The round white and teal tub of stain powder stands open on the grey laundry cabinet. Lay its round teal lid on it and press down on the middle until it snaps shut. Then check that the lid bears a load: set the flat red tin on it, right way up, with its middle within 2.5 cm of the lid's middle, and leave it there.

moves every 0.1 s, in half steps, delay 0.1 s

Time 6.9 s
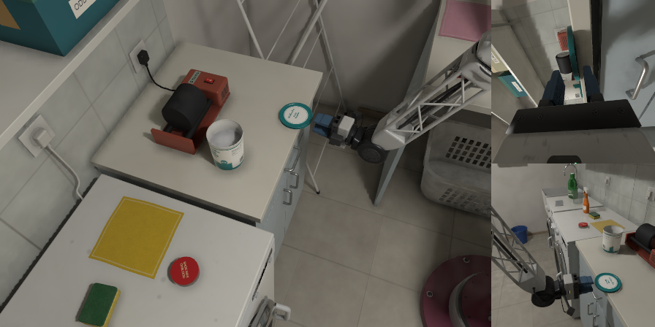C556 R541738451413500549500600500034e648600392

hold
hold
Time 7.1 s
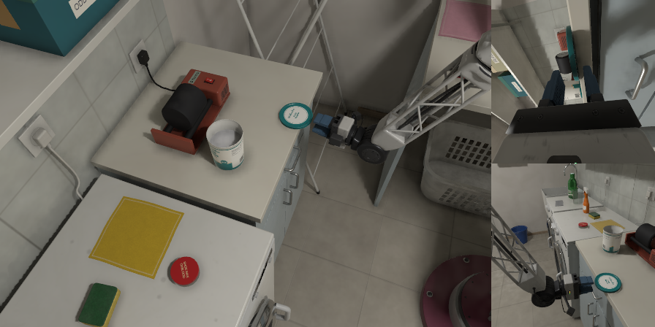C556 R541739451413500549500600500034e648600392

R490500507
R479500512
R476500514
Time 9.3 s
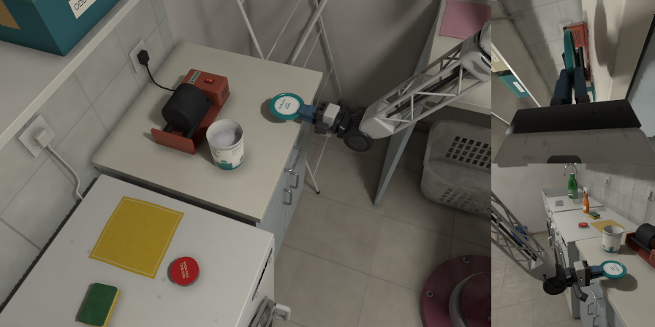C556 R528725453411499546499600500009e649596390

R493494499
hold
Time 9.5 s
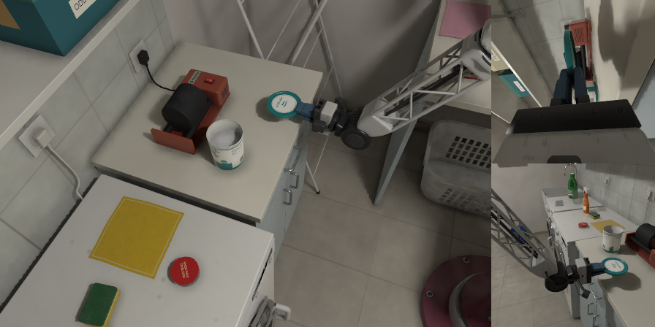C556 R526724453411498546499600501009e649596389

hold
R484476485501498502500
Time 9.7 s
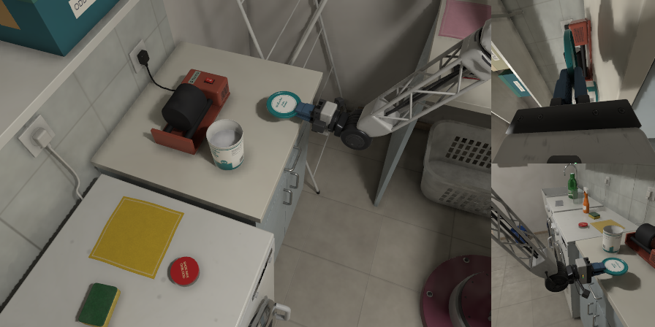C556 R526724453411498546499600501009e649596389

R469452471502494504500
R454434458502492504500
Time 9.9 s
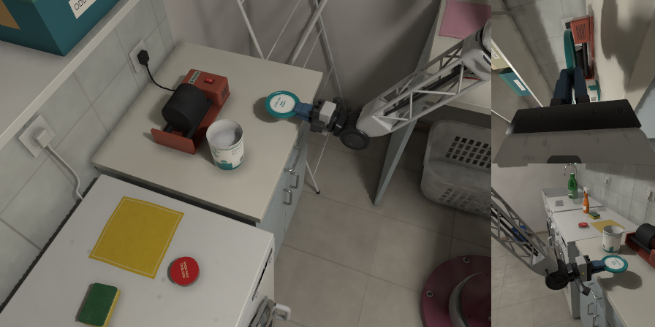C556 R523720450410497545497600501009e649595388

R443432449503490505500
R434434440501488506500
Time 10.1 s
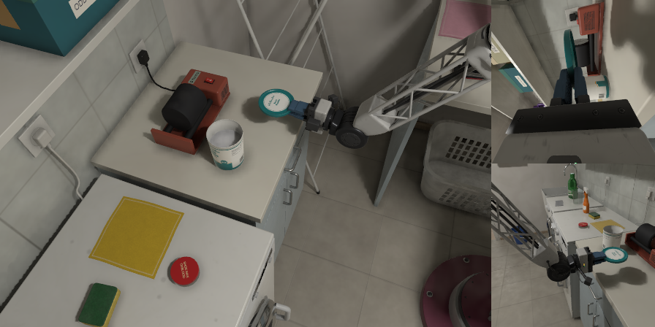C556 R518713446409496542496600502009e651593385

R430446436501488506500
R427460430503490505500
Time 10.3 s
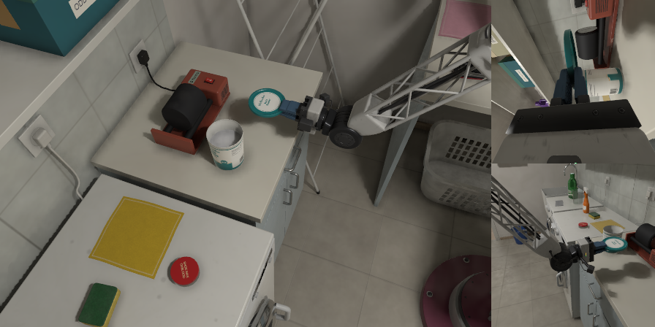C556 R511706439408493538493600502009e651591381

R425474429502490504500
R422486428503490505500
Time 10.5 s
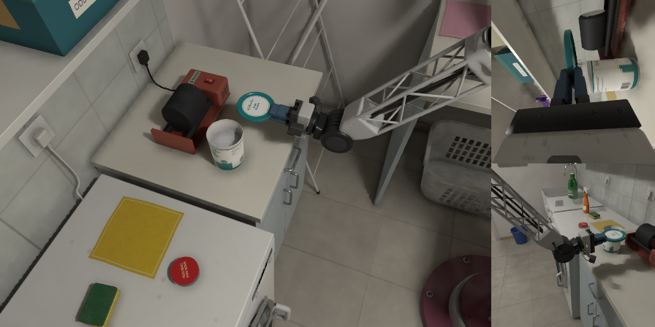C556 R503703431406491534492600502009e649591378

R423498430503490505500
R435506442502492504500
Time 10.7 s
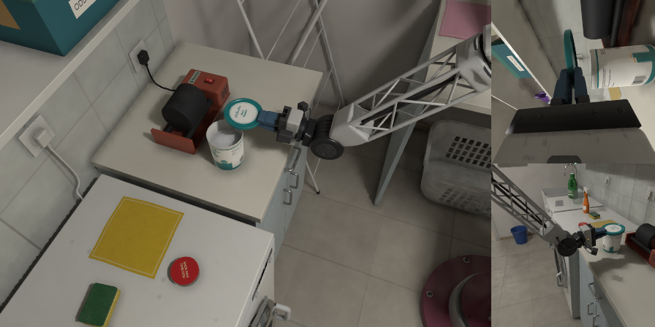C556 R494702424405489531490599503009e645593375

R454504458501494502500
R476504476
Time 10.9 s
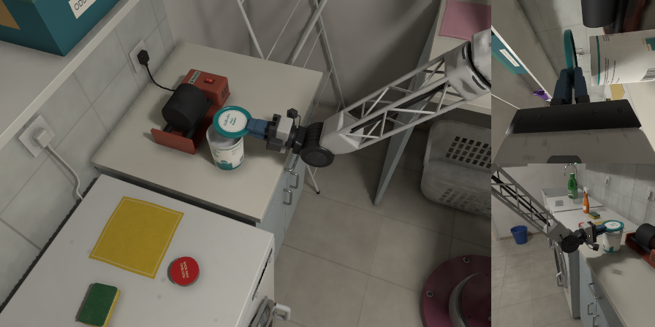C556 R488702418405488528489599503009e640595374

R492500493
hold
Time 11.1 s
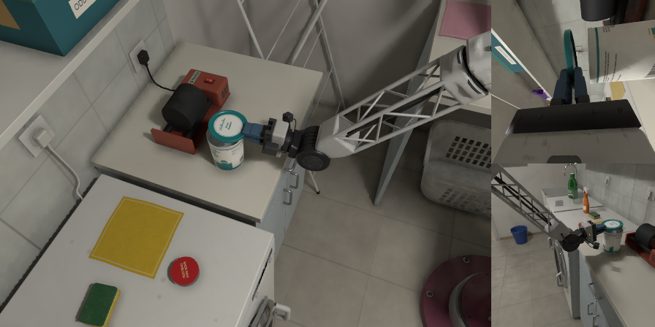C556 R486702416405488527488599503009e638596373

hold
R499516498
R498532496
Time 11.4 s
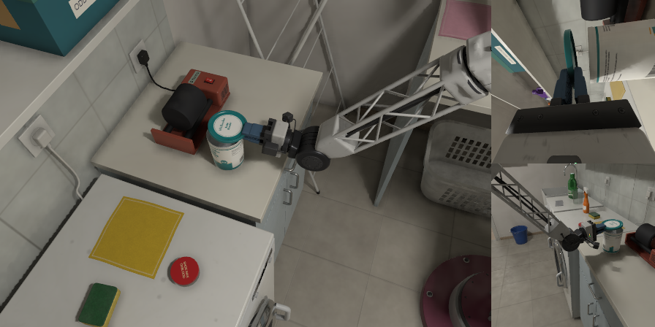C556 R486702416405488527489599503009e638596373

R498534496
R499522498500500500517
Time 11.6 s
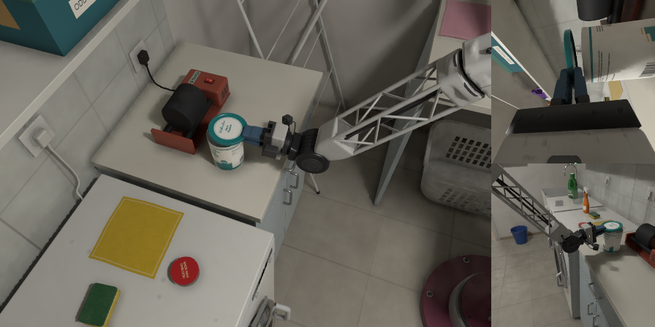C556 R486706415405488527489599503009e637598373

R500512500
hold
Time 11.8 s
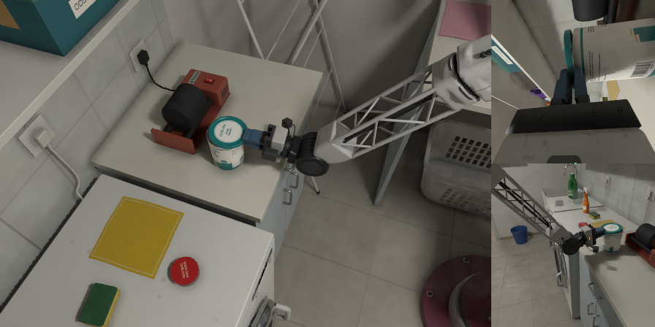C556 R486708415405488527489599503009e635599373

hold
hold
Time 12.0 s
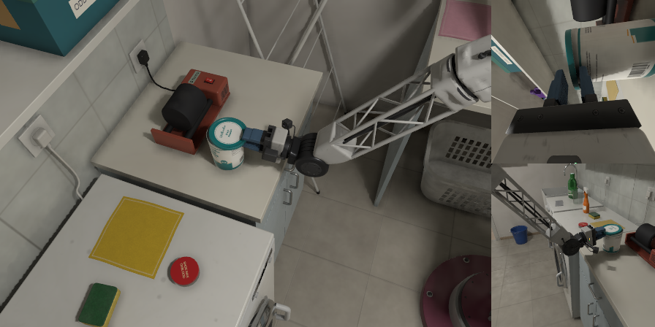C556 R486709415405488527489599503026e635599373

hold
R517498494
R530492493
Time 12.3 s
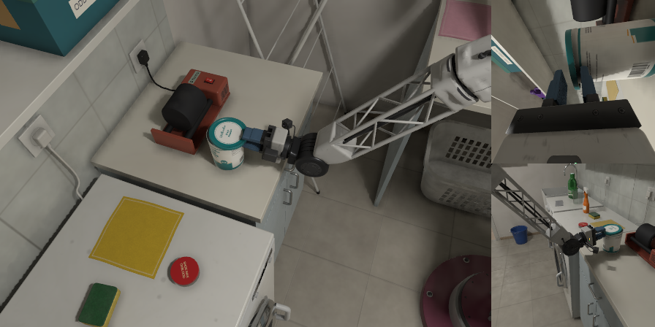C556 R486709415405488527489599503026e635599373

R520482495
R502476499
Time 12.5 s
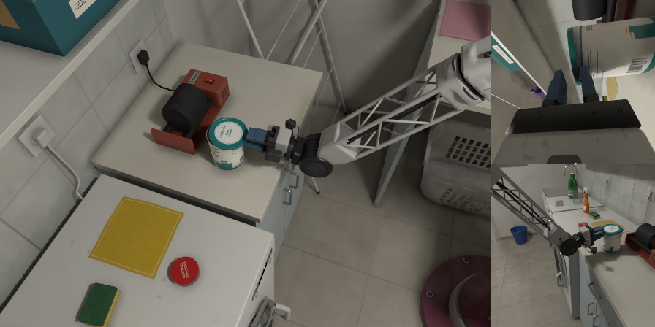C556 R489708414405488527489599503026e637598373

R490482502
R483492506
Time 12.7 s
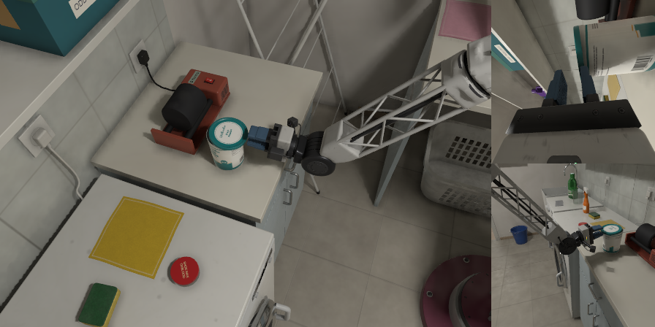C556 R489705414405488527489599503026e639596372

R481500507
R483500506
